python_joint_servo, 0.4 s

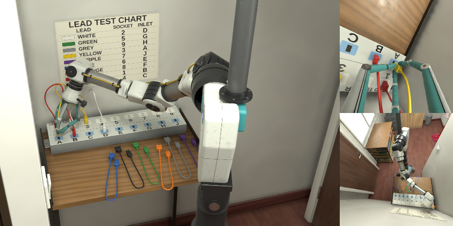R joints 31 39 -1 64 54 -84 -32, 627 -538 908, 33 28 -90, 88 24 40, 11, tips 0 -7 196, 13 5 198, -15 3 198. Torso joints 518. Base. Camera 118 1087 2116, 2 -83 -56, -100 -5 3
arm.servo_j([0.548, 0.673, -0.017, 1.111, 0.945, -1.474, -0.567])
arm.gripper.move(0.011)
arm.move_thumb(0.000, -0.007, 0.196)
arm.move_index(0.013, 0.005, 0.198)
arm.move_middle(-0.015, 0.003, 0.198)
torso.move(0.518)
base.move(0.000, 0.000, 0.000)

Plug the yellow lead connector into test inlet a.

arm.servo_j([0.548, 0.663, -0.026, 1.084, 0.931, -1.443, -0.566])
arm.gripper.move(0.000)
arm.move_thumb(0.000, 0.004, 0.192)
arm.move_index(-0.011, -0.006, 0.189)
arm.move_middle(0.009, -0.006, 0.189)
